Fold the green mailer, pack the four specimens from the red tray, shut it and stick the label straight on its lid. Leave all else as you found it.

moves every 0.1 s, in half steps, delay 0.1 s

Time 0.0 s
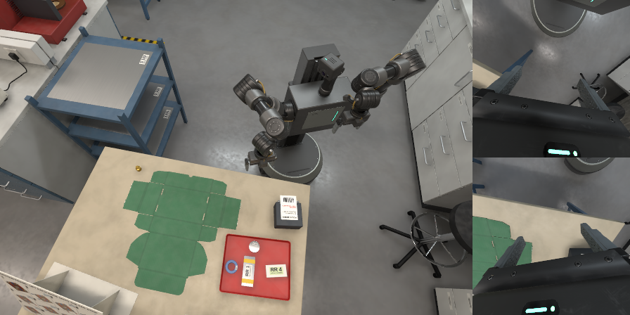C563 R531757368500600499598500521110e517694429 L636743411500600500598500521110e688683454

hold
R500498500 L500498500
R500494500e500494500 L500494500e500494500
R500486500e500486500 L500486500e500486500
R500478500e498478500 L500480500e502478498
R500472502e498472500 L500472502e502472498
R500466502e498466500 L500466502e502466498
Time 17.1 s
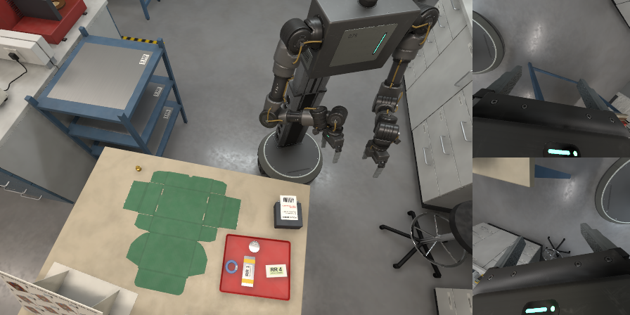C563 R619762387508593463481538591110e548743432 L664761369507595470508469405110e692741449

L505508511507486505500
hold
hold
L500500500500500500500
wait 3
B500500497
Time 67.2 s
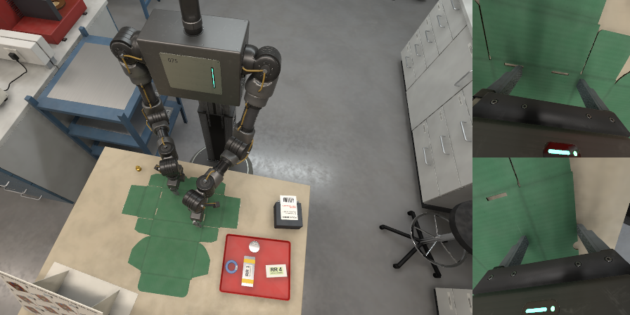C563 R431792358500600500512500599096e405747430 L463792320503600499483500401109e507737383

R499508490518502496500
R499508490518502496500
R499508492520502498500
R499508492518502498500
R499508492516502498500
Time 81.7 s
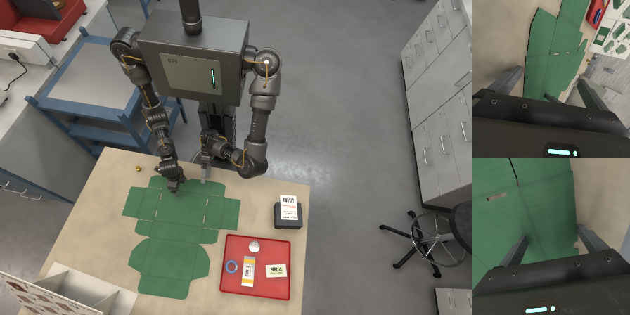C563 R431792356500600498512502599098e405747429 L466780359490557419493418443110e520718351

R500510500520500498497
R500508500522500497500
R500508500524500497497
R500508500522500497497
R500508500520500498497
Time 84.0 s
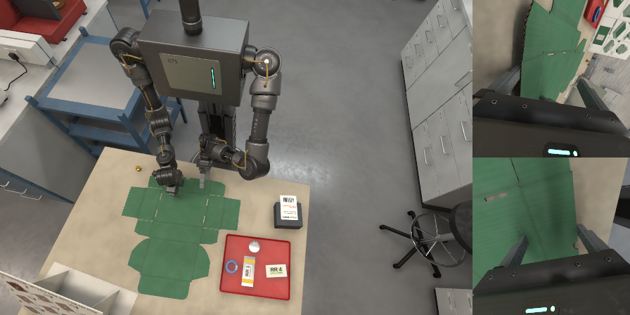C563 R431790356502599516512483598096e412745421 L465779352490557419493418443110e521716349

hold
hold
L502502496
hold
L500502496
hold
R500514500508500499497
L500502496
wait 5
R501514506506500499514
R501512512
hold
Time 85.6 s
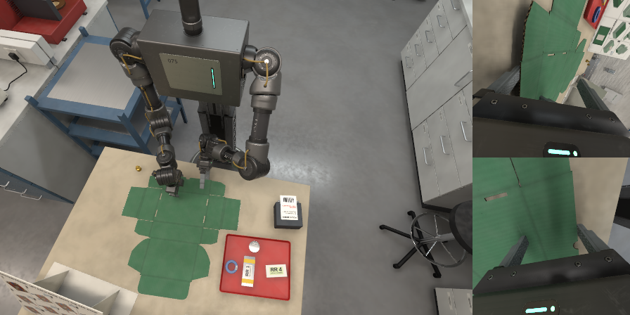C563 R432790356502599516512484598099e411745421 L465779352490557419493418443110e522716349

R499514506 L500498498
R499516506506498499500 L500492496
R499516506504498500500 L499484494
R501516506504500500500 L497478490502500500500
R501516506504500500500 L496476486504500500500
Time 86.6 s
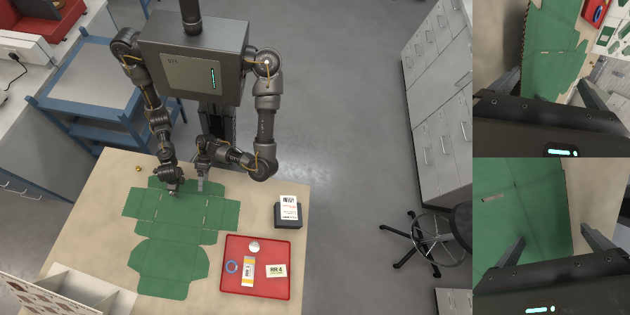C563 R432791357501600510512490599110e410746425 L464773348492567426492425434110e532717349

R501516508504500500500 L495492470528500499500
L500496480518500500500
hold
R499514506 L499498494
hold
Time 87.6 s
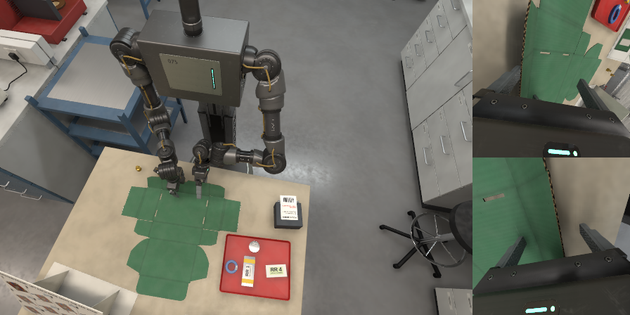C563 R432791356501600504513496599106e408747428 L464772343493580441490440420110e544728363

R498510500502500500500
R498510498502500500496
R497510494
R497508494504500500496 L498498498
R497508492
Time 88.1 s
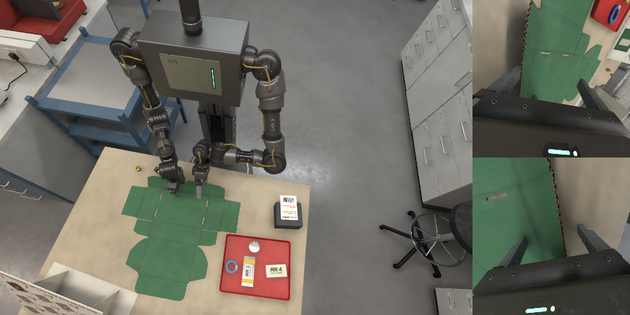C563 R432792356500600501513499599098e407747428 L464772343493580440490440421110e544728363

R497508492504500500496
R497508492
R497508494504500500496
R497508494 L500500498
R500506496504500500496
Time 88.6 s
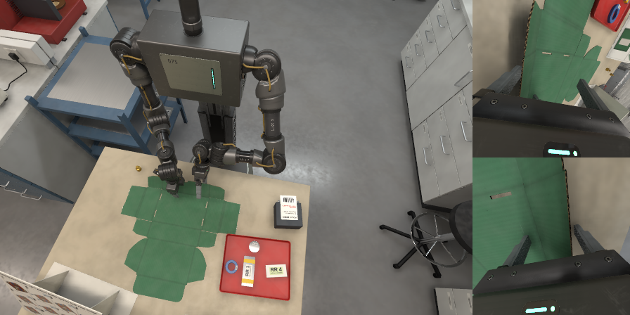C563 R431792354500600501513499599086e407746426 L463772343493580440490440421110e544728363

hold
R500506500504500500496
hold
R500508502504500500496
hold
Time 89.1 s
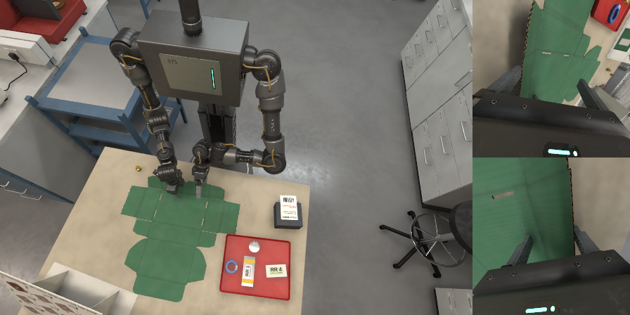C563 R431792353500600502513498599077e408746425 L463772343493580440490440421110e544728363

R500506504504500500496
hold
R500506504504500500496
hold
R500508504504500500496
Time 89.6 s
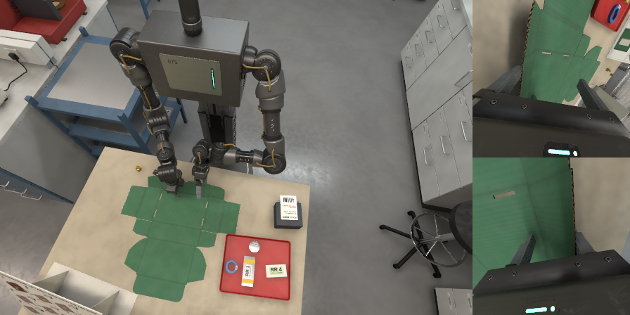C563 R431792352500600502513498599067e408746425 L463772342493580440490440421110e544728363

hold
R500506504504500500496
hold
R500506504504500500496
hold
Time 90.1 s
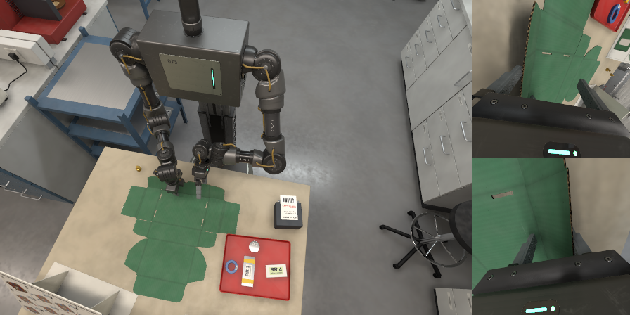C563 R431792353500600502513498599060e408746425 L463772342493580440490440421110e544728363

R500506502504500500496
hold
R500506502504500500496
hold
R500506502504500500496
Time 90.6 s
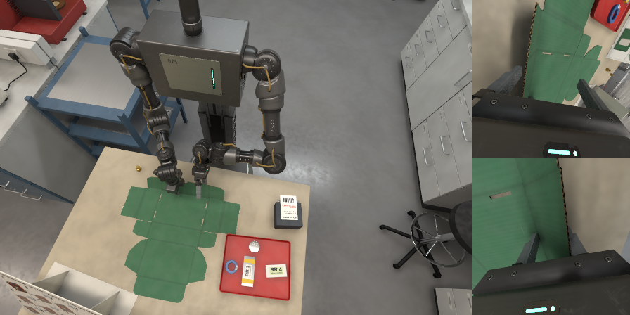C563 R431792353500600502513498599051e408746425 L463772342493580440490440421110e544728363

hold
R500506502504500500493 L500496504498500500500
L502478520490502501500
R499506506502500500493 L504456532480502502500
R499506510496500502500 L503440526478502503500
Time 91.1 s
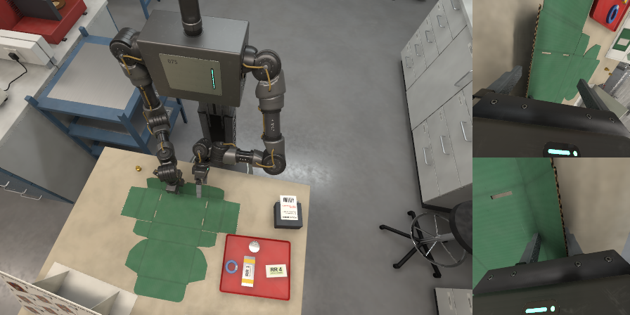C563 R431792353501600502514498599043e408746425 L464770344492578438490438422110e544726361

R502504518488500503493 L499438512480500502500
R505502528486498502500 L498460504
R506500534488498501493
R506500534
R506502534500500500493
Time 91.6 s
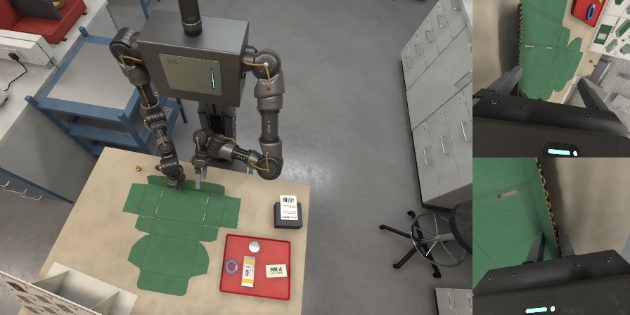C563 R432792357499600491513509599026e401747432 L464759347491570429491428431110e539721353

R506502534506500499500
R504502538512500499493e502502516
R504502538514500498500
R502502534512500499495
R501502522
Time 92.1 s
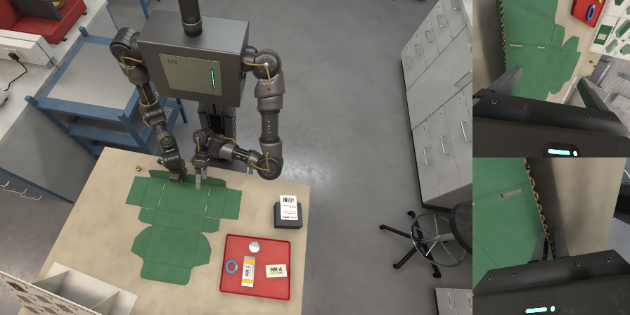C563 R433792365499600495513505599015e399748437 L464759347491570429491428431110e539721353

R501502510504500500497
hold
R500502500504500500497
hold
R500502500502500500500
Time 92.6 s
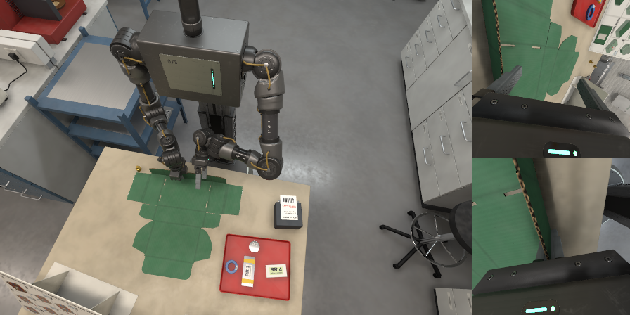C563 R433792368500600497513503599003e400748439 L464759347491570429491428431110e539721353

hold
hold
R500502500502500500504 L500500502
L500498504
hold
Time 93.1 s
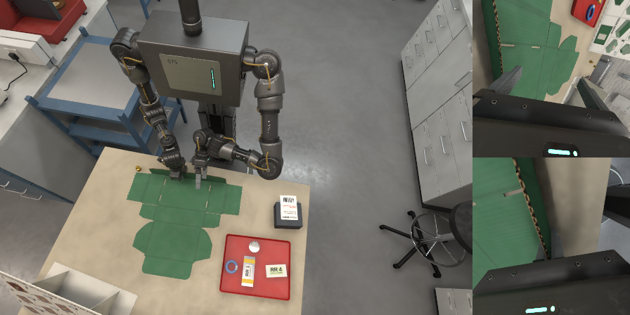C563 R433792368500600498513502599003e400748439 L464759347491570429491428431110e539721353

hold
hold
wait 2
R500498500500500500540 L490508481502510498470
R500494500500500500540 L479514462504522496500
R500494498500500500540 L476518450505526493500
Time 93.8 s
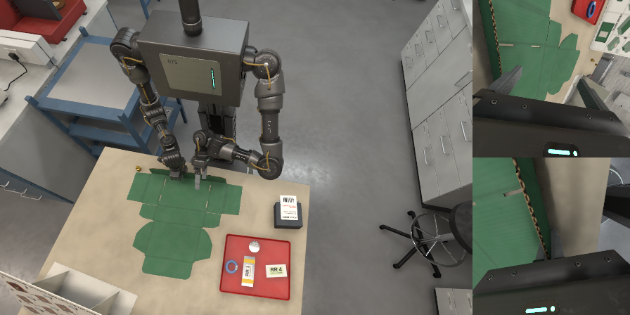C563 R433792368499600498513503599003e400748439 L463760346489570430487429431105e539721353

R500496498502500500540 L478520450505528493500
R500498500502500500540 L482520452505528493500
R500500500502500500540 L486518451505530495500
R500500500500500500537 L488514453504530496500
L492514453504530496500
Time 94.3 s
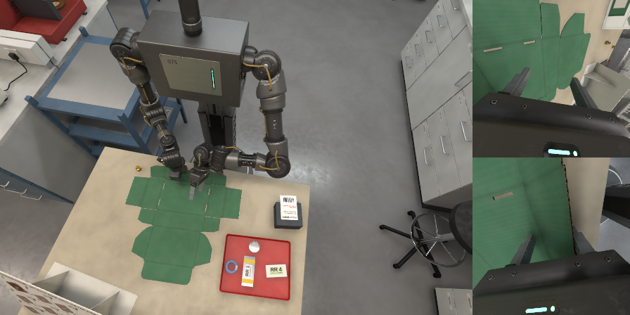C563 R433791368500600498513502599075e400748438 L458765333477575437467434433080e546722356

L496512452502528498500
L501514454502528498500e519528542
L502512451502528498500e513516527
L505512455502528500500
L509510455502528500500
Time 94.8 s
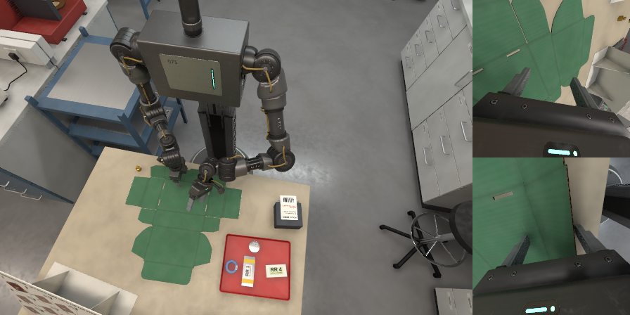C563 R433791368500600498513502599090e400748438 L457768321463577447448436443080e552728365

L513510454502528500500
L515508454502526502500
L519506455500526504500
L521504459500526504500
L526500461499526506500
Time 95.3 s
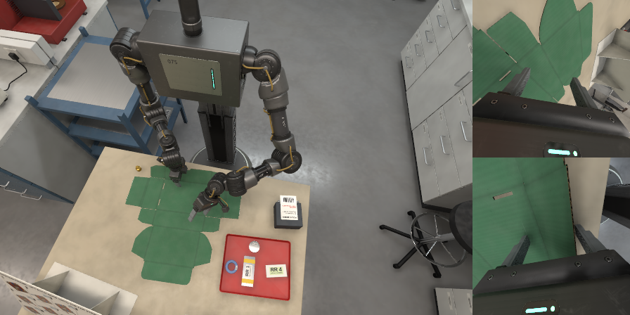C563 R433791368500600498513502599090e400748438 L462770309451576458437436456080e558722360

L526500463499524506500
L528500462497524508500
L530500462497524508500
L534498462497524510500
L534494464495522511500
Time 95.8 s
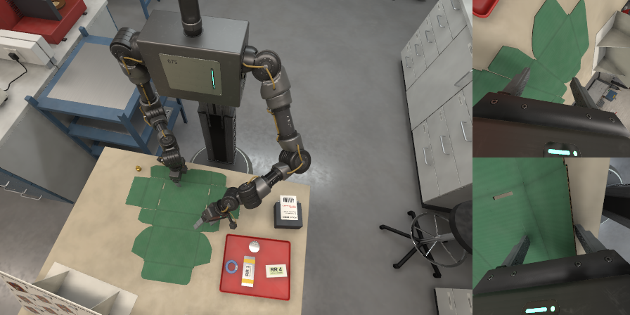C563 R433791368500600498513502599090e400748438 L469770300438572468434430472080e564716357

L538492467495520513500
L541486469494520515500
L545484469492520515500
L545482473490520515500
L549478474490518517500
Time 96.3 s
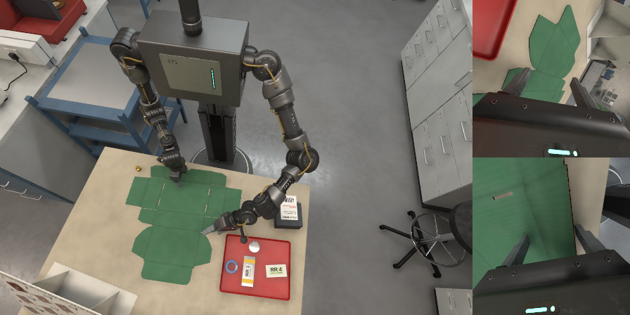C563 R433791368500600498513502599090e400748438 L478768293426563475439422486080e569712356

L551472474488516520500
L553470472488514520500
L553468474486514520500
L552470476486512520500
L532480484489508513500
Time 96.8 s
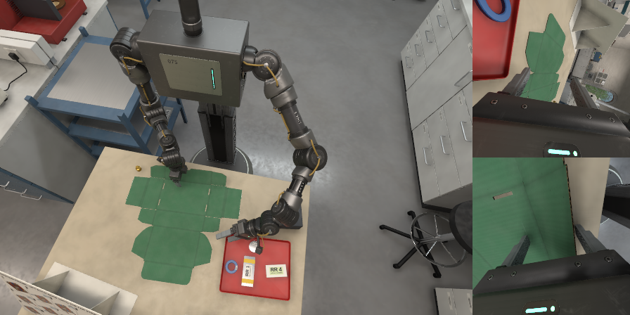C563 R433791368500600498513502599090e400748438 L491761286414547480451413502080e575706355

hold
hold
hold
hold
R500494500492500501494
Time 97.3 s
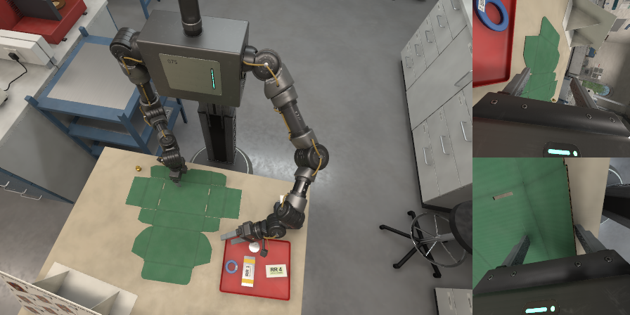C563 R433791368500600498513502599090e400748438 L494759285412543481455411507080e576705354

R500488498482500502500
R500486498478498503500
R500486496476498503504
R499488494474500503500
R499492494472500503500
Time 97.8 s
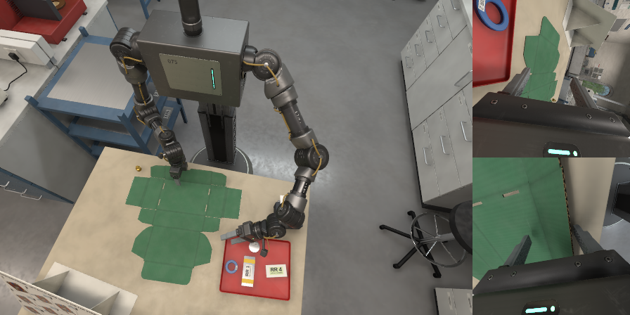C563 R433788367497598482513518598084e391747439 L494759285412543481455411507080e576705354

R501492492472500503500
R499494494472500503500
hold
R498500498494498499500
R502500502
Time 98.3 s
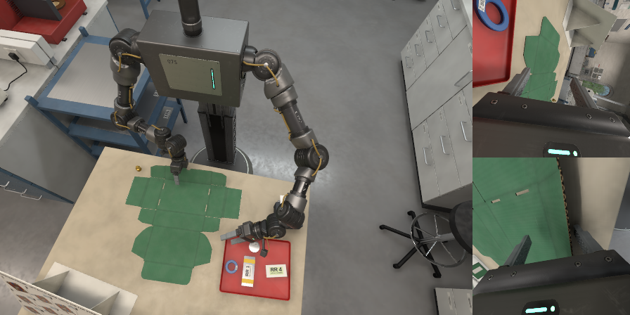C563 R433787366495593463512538592084e368740425 L494759285412543481455411506080e576705354

R502498502500500500500
hold
hold
hold
hold
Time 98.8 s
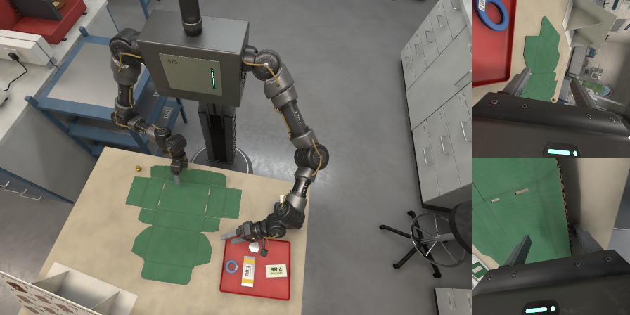C563 R433787366495593463512538592084e368740425 L494759285412543481455411506080e576705354

R500500502500500500460
R500500502500500500460
R500500500500500500460
R500500500500500500460
R500500500500500500460
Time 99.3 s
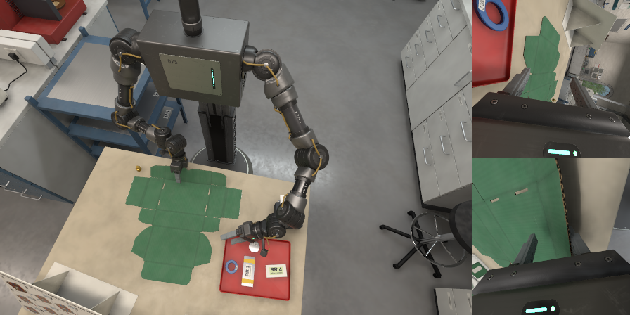C563 R433787366495593463512537592051e368740426 L494759285412543481455411506080e576705354

R500500500500500500460
R500500500500500500470
hold
hold
hold
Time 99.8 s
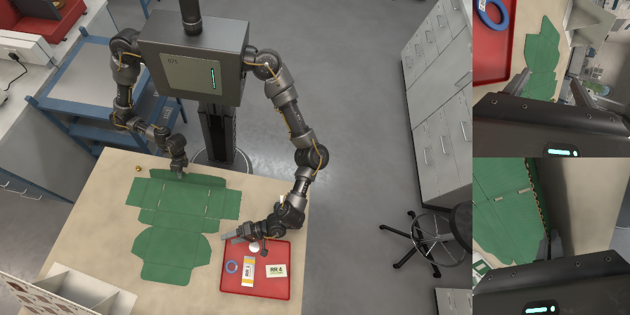C563 R433785365495592461512540591003e367738423 L494759285412543481455411507080e576705354

hold
hold
R497512506 L487508493
R499508506 L476516487
R499506506 L468520486
R500502504 L468520486
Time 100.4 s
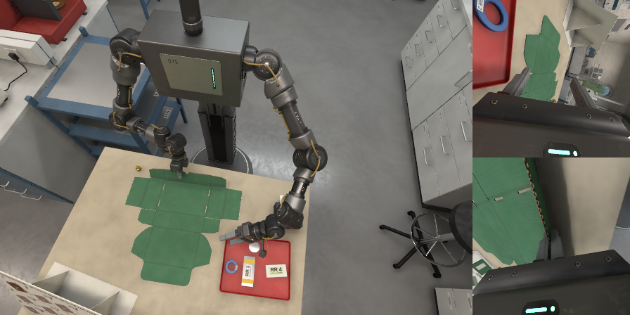C563 R433785365495592461512540591003e367739423 L492760284412543481455411506080e574706353

R498498504504500496500 L470520485500500498500
R498492504501500492500 L472520485
R498488504501500490500 L472520487
R496488502499500490500 L470520485
R496488500499500488500 L470520485
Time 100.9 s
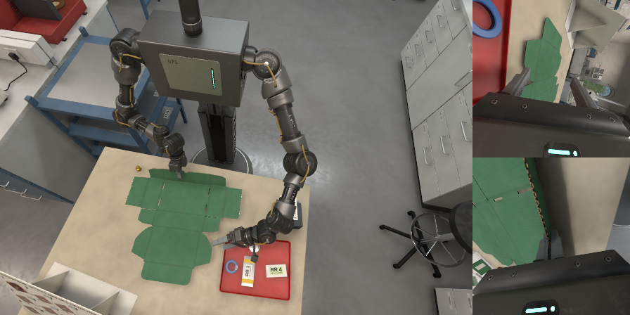C563 R433784366499593462513538592003e369741430 L485766280412544481455411506080e564707349

R496486500499500488500 L470520485
R498484502499500488500 L470520487500498498500
R496486502499502490500 L473520489
R498492502499502492500 L483512492
hold
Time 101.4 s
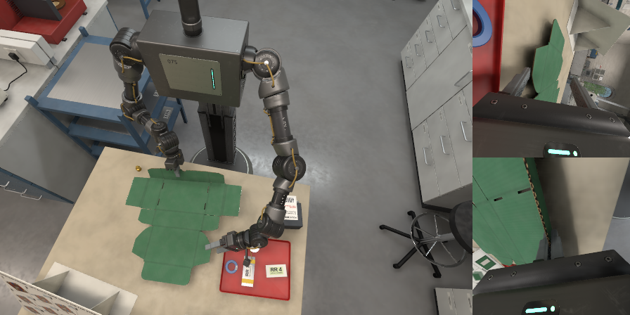C563 R432780366507592461516537591003e375744442 L477771277412544480454411506080e553707345

hold
hold
hold
hold
hold
R504500502
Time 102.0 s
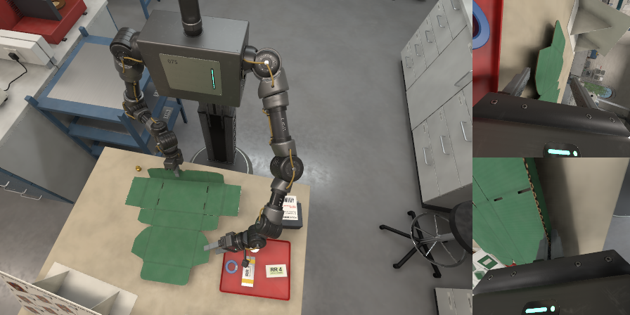C563 R431780366507592461517538591003e376744444 L477771276413544480454412506080e552707344

hold
hold
hold
L494508501
L490514501
L488516501
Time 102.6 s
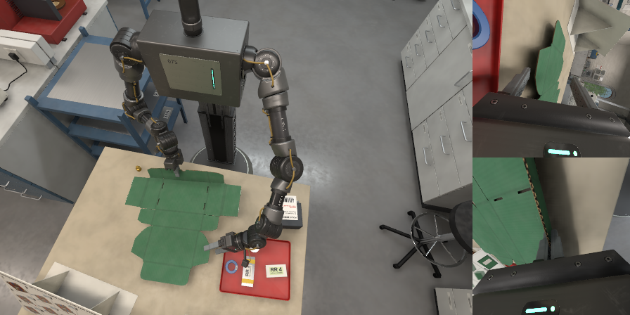C563 R431780366507592461517538591003e375744443 L476772276413544480454412506080e551707344

L488516499
L480516498
L469518496
L463518492
L461520491
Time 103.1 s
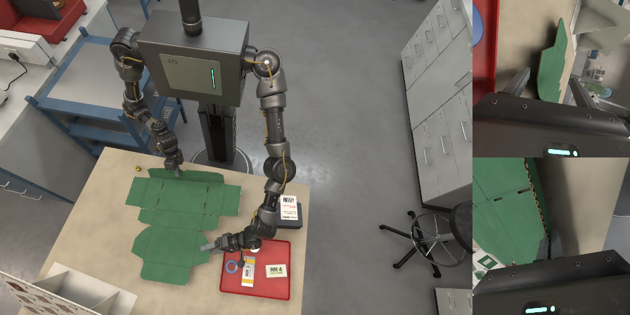C563 R431780366507592461517538591003e375744443 L472776276412544480454411506080e543708343

L463520490
L467518492
L477510495
hold
hold
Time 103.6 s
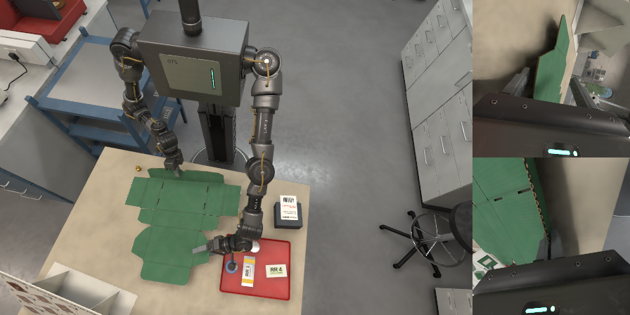C563 R431780366507592461517538591003e375744443 L463780274413544480454412506080e525707341

hold
hold
L500500500500500500460
L500500500500500500460
L500500500500500500460
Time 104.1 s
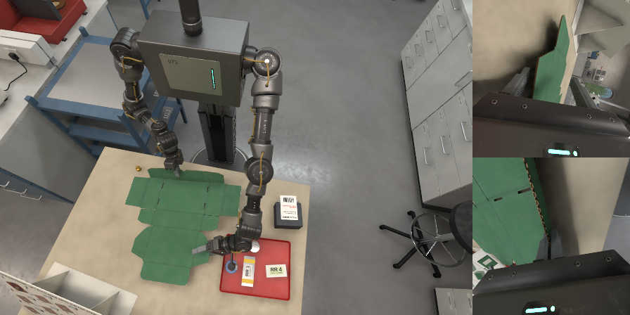C563 R431780366507592461517538591003e375744443 L463780274413544480454412506080e525707341

hold
L500500500500500500460
L498500502500500500460
L498500502500500500460
hold
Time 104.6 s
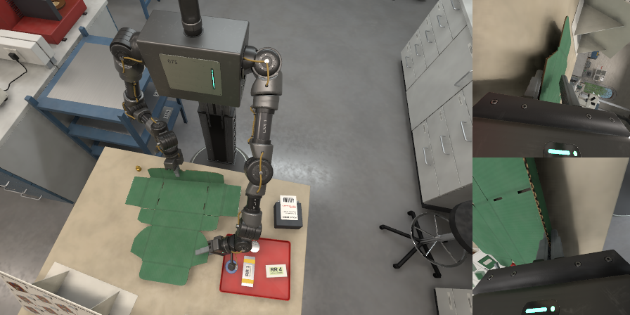C563 R431780366507592461517538591003e376744444 L463780274413544480454412506027e525707341

hold
hold
hold
hold
R502502502500500500500 L498486504488502501500e549510504
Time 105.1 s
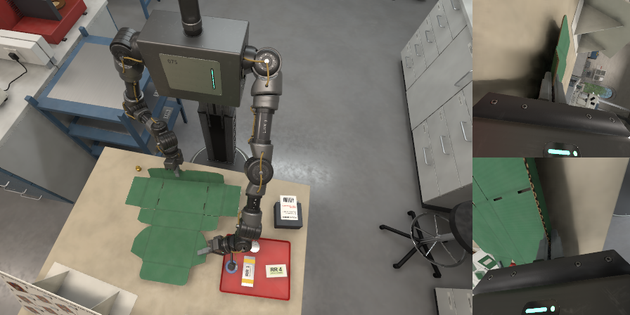C563 R431780366507592461517538591003e376744444 L463780274412544480454411506002e525707341

R504504502500500502500 L497468508474504505500
R506504499500498504500 L501454510465506508500
R508506499500498504500 L501450512461506513500
R506508499501500506500 L500450520461506513500
R502508500501500508500 L499452524461506513500
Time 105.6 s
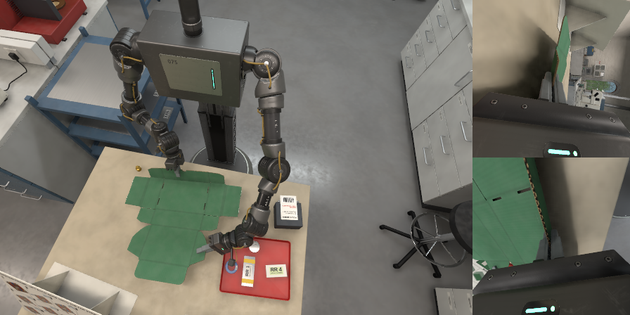C563 R432781366506592461516538591003e373743440 L463773276410535474458413526002e542712346

R502510498503500508500 L502456532461506515500
R502510498501498508500 L506458538461506515500
R504510496501498508500 L511460545461504515500
R504510496499500508500 L512464551461506515500
R504510496499500506500 L511472555463506514500
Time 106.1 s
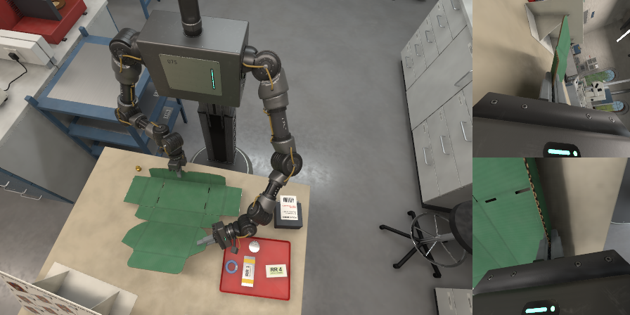C563 R433784366499593464513536592003e370741430 L465760283407512466469425558002e559721359

R501508492497500506500 L507478558463506512500
L505480562465508510500
L503476564465510510500
L503478564465512510500
R499504492 L503480562465512510500
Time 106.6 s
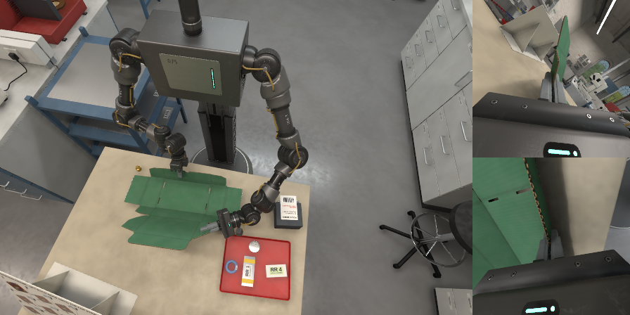C563 R433785367496593463512537592003e369740427 L468753294406493467476444579002e564725367

L503484564465512508500
L505488564465514508500
L506494566465514508500
L505498564464514506500
L506502566466514506500
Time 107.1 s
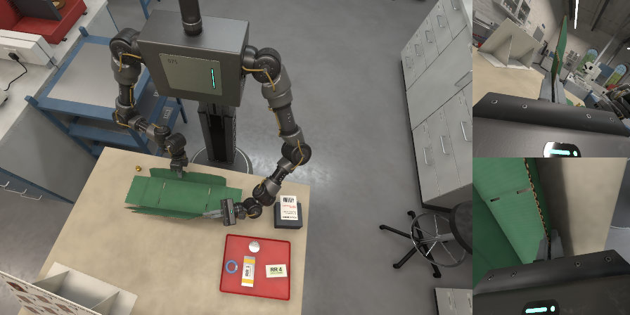C563 R433785367496593463512537592003e369740427 L470748309405476480486473595002e568726371

L506504566468514506500
L501506546480510502500
hold
hold
hold
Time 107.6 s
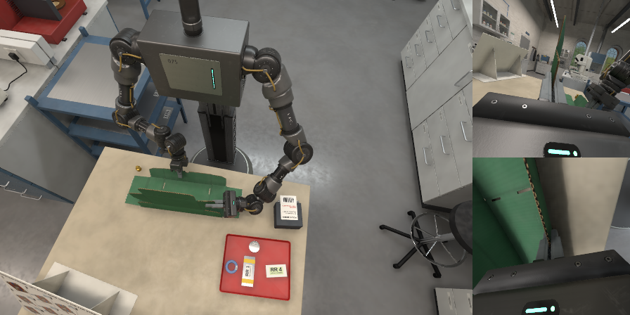C563 R433785366496593463512537592003e369740427 L471748320405469492493496600002e570726372

R499498494 L497500529496506498500
R499492494 L500498550486508500500
R501486494 L503498560480510500500
R502480496 L505500558480514502500
R502480496 L504504552484514502500
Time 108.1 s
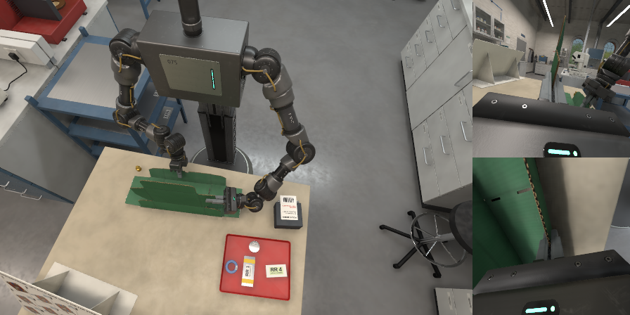C563 R433784366497593463512537592003e369741428 L472747327405468498495508600002e573724373

R501482494 L503508546486512502500
R501484492 L503510542486510500500
R501486494 L503512540486508500500
R499488494 L500514538488508499500
R499490494 L500514532490510499500
